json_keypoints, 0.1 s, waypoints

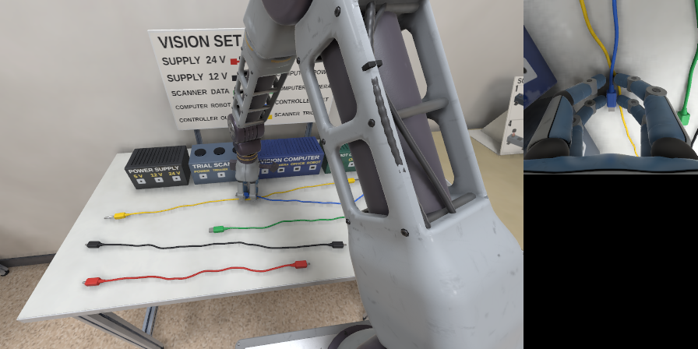R 773 162 859, 0 0 -100, -97 23 1, 11, tips 19 -14 146, 18 13 147, -18 16 147, -18 -14 147. Base. Head -7 43. Camera 291 180 1392, 73 -9 -68, -12 -99 0
{"arm": {"points": [773.3, 161.9, 978.7, 788.0, 158.9, 858.6, 757.7, 166.0, 858.8], "thumb": [18.6, -14.0, 146.4], "index": [18.4, 13.1, 146.9], "middle": [-18.4, 16.2, 146.8], "ring": [-18.4, -14.4, 146.9]}, "base": [0.0, 0.0, 0.000], "head": [-0.122, 0.752]}

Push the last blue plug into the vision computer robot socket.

{"arm": {"points": [773.3, 162.0, 978.5, 784.9, 159.5, 858.5, 760.6, 165.3, 858.6], "thumb": [18.6, -10.3, 146.5], "index": [18.4, 8.6, 146.9], "middle": [-18.4, 17.3, 147.1], "ring": [-18.4, -9.4, 146.8]}, "base": [-0.1, 0.3, 0.000], "head": [-0.135, 0.748]}
